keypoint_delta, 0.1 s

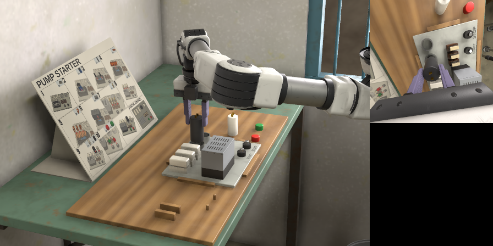R 14 682 1535, 1 100 0, 93 -1 -37, 37. Camera 791, -1 41 91, 100 3 0

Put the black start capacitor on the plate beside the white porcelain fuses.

R499502499509500498492500504
